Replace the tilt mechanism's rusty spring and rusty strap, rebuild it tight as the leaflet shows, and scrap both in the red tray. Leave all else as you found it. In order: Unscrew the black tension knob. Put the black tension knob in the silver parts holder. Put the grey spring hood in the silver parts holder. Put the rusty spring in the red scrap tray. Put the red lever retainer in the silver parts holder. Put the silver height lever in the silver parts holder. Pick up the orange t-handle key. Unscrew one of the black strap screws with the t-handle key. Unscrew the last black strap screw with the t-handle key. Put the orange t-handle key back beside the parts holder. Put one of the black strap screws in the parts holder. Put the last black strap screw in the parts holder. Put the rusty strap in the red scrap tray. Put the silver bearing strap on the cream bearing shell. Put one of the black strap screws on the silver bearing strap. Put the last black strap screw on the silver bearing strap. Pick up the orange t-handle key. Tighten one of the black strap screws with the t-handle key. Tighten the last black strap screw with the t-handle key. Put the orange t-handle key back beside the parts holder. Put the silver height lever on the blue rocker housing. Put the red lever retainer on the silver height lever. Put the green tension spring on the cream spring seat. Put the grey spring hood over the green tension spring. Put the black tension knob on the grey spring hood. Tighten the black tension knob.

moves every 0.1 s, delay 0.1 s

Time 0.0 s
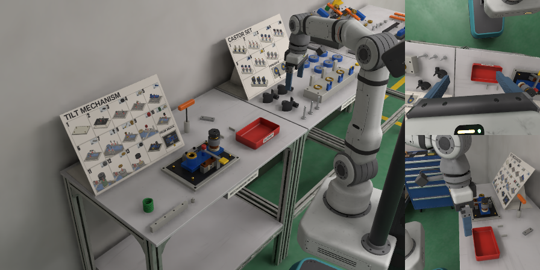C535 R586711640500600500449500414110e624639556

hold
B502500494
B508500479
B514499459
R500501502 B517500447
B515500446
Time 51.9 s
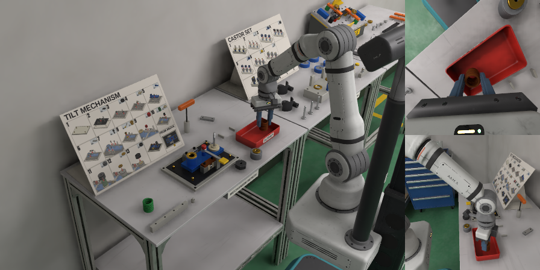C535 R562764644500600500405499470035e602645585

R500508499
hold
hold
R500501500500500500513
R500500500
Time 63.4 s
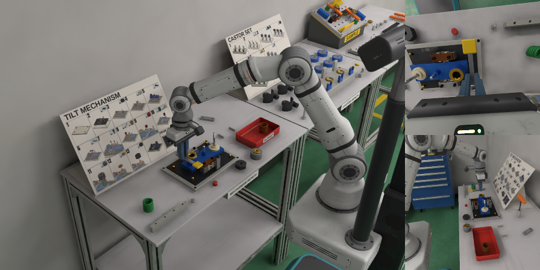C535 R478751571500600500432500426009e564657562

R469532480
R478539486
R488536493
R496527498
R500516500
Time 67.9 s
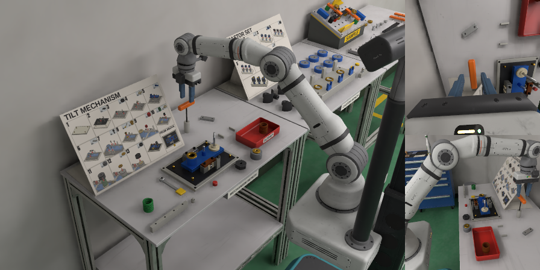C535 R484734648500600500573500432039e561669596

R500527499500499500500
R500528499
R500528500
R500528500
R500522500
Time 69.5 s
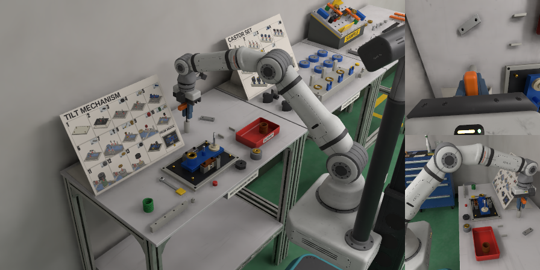C535 R484754647500600500574500433017e559672598

hold
R501490500
R501478499
R501463499500502500500
R501454497500507500500
R503453489500519500500
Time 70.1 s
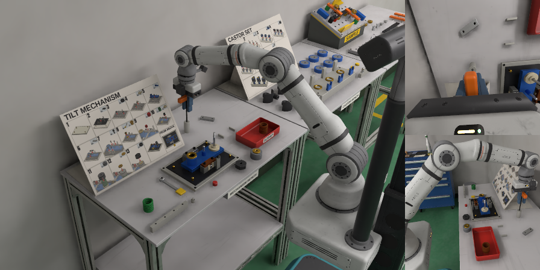C535 R484740647500600500571500429017e561669596

R505459479500531500500
R507472466500542500500
R509485457499549500500
R510493454499552500500
R511495456499553500500
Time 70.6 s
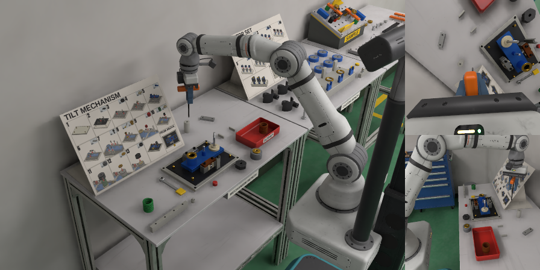C535 R488727629499600500501500400017e570658585

R510496459499553500500
R509496460499553500500
R509496460499553500500
R509496460499553500500
R509496460500553500500
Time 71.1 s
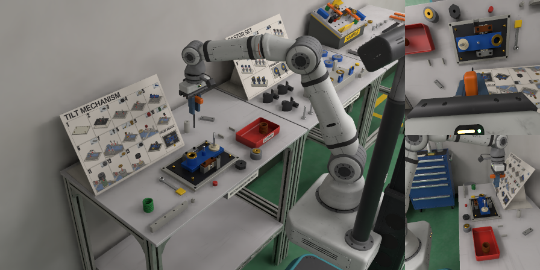C535 R493725607500600500417500444017e579650573

R509496459500553500500
R510496456499554500500
R511497455499553500500
R510504457499548500500
R508512461499542501500
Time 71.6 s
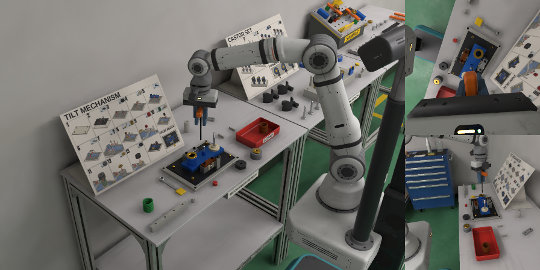C535 R499725584500600500406500535017e587645564

R506521474499533500500
R503525486500524500500
R500521495500514500500
R500513499
R501505500
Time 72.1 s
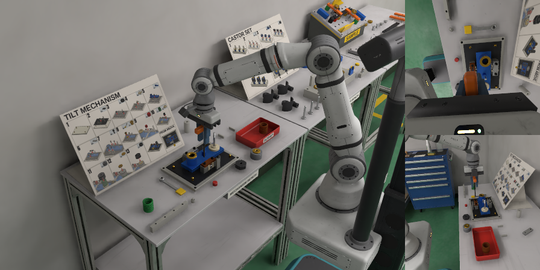C535 R501735576500600500426500567017e587645562

hold
R500500500
R500500500500501500500
hold
R500499500500500500500
hold
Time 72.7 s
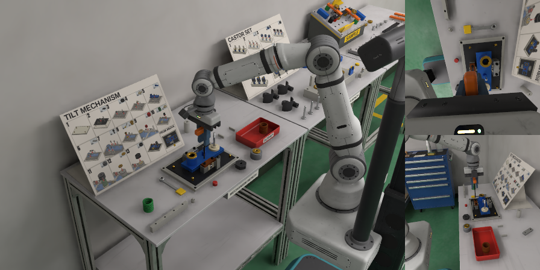C535 R500735577500600500426500568017e587645562

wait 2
R501506500500499500500
R501511500
R500511501500498500500
R500507501
R500506500500499500500
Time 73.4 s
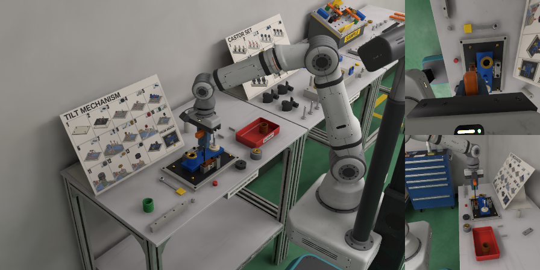C535 R501739577500600500425500566017e586646563

R500506500
hold
hold
hold
R501500500500476500500
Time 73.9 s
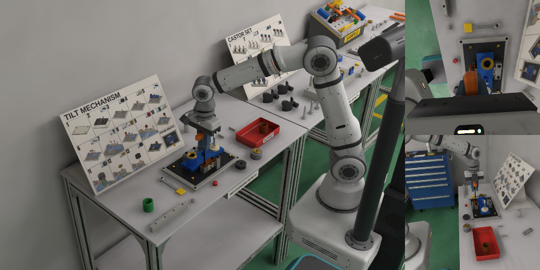C535 R501741577500600500425500566017e585646563

R502500500500453500500
R502500500501444500500
R502500500501443500500
R502500501501443500500
R502500501501443500500
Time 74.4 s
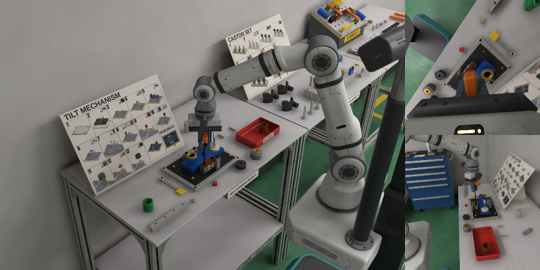C535 R502741577499600500403499475017e586645563

R501500501501443500500
R501500502501443500500
R501500502501443500500
R501500502501443500500
R500500502501443500500
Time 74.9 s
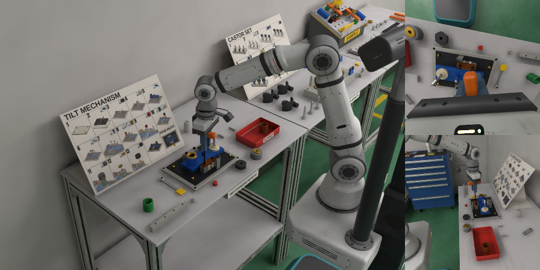C535 R502741577499600500474500403017e587645563

R500500502501443500500
R499500502501443500500
R499500502501443500500
R498500502501443500500
R498500502501443500500
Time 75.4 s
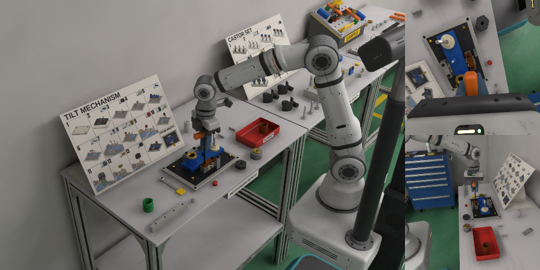C535 R502741578500600500571500430017e586646563

R498500501501443500500
R498500501500443501500
R498500501500443501500
R498500500501443501500
R498500499501443501500
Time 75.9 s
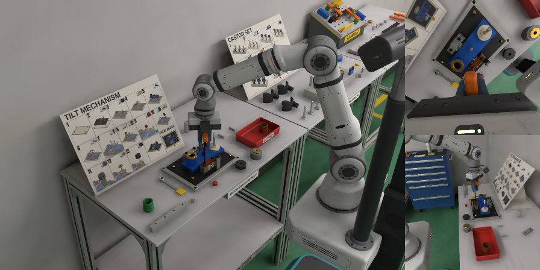C535 R501741578500600500596500528017e586646563

R498500499501443500500
R498500499500443500500
R499500499500446500500
R500500499500466501500
hold
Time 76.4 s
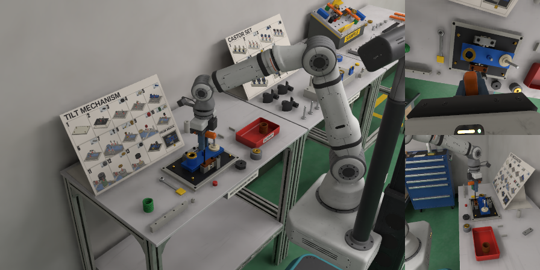C535 R500741578500600500536500593017e585646563

R500500500500498500500
hold
hold
R500497500500510500500
R500494501500522500500
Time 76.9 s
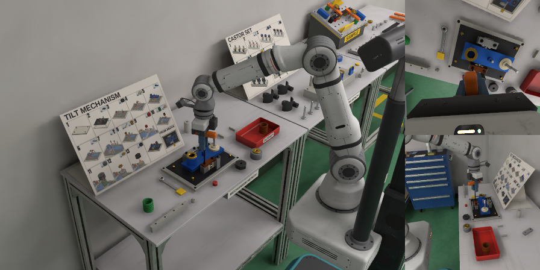C535 R500741578500600500539500592017e585646563

R501494501500538501500
R502497501500552501500
R502500501500558500500
R501500501500560499500
R502500501499560500500
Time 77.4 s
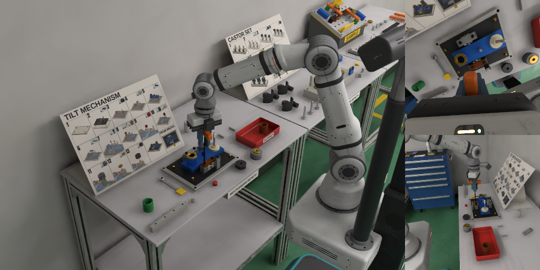C535 R501739578500600500597500525017e586646563

R502500500499560500500
R502499500500560500500
R501500499500560500500
R502500499500560500500
R502499498499560500500
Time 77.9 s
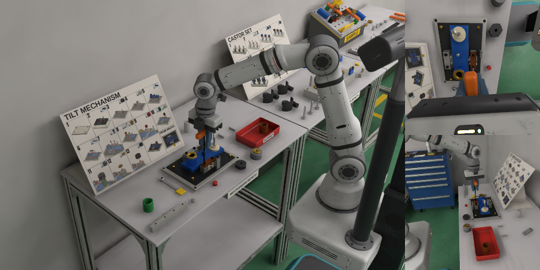C535 R502739578499600500565501424017e587645563

R501499498499560500500
R501500498499561500500
R500500498500561500500
R500499498500560500500
R499500498499560500500
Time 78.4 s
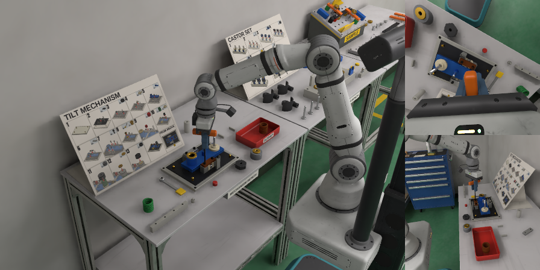C535 R502739577500600500460500408017e587645563

R499500498499560500500
R499500499500560500500
R499500499500560500500
R498500499499561500500
R498500500499561500500
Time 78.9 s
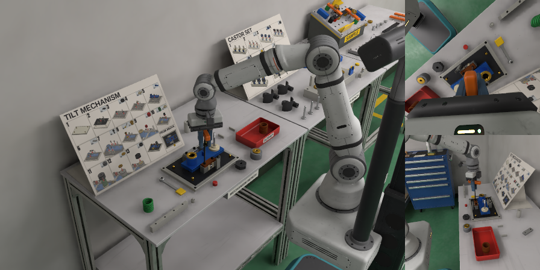C535 R501739577500600500400500496017e587645563

R498500500500560500500
R498500500500558500500
R499499501500550501500
R499500501499539501500
R500503500500523501500
